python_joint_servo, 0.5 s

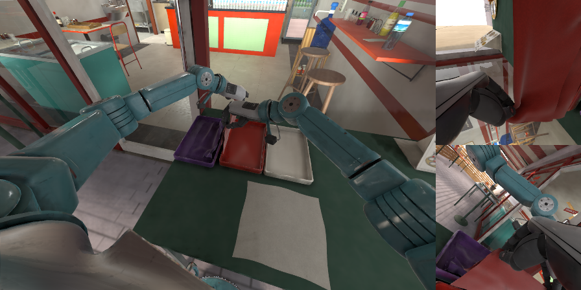R joints 79 -6 -69 52 104 -43 -54, 544 212 183, 10 47 -88, 2 88 47, 0, tips 17 44 122, 18 58 126, 4 52 124. L joints 76 40 -62 70 79 -37 -74, 725 255 183, 75 17 -64, -23 97 0, 0, tips 14 -45 121, 17 -57 125, 4 -54 123. Torso joints 299. Base. Head 28 46. Camera 142 38 535, 61 33 -72, 47 -88 0
right.servo_j([1.378, -0.111, -1.202, 0.907, 1.822, -0.748, -0.941])
right.gripper.move(0.000)
right.move_thumb(0.017, 0.044, 0.122)
right.move_index(0.018, 0.058, 0.126)
right.move_middle(0.004, 0.052, 0.124)
left.servo_j([1.322, 0.704, -1.089, 1.227, 1.382, -0.654, -1.292])
left.gripper.move(0.000)
left.move_thumb(0.014, -0.045, 0.121)
left.move_index(0.017, -0.057, 0.125)
left.move_middle(0.004, -0.054, 0.123)
torso.move(0.299)
base.move(0.000, 0.000, 0.000)
head.move(0.489, 0.804)

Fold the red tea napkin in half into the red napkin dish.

right.servo_j([1.372, -0.080, -1.307, 0.866, 2.007, -0.718, -1.092])
right.move_thumb(0.019, 0.068, 0.109)
right.move_index(0.020, 0.036, 0.116)
right.move_middle(0.005, 0.045, 0.120)
left.servo_j([1.278, 0.653, -1.106, 1.178, 1.355, -0.591, -1.302])
left.move_thumb(0.019, -0.066, 0.110)
left.move_index(0.020, -0.036, 0.116)
left.move_middle(0.005, -0.050, 0.120)
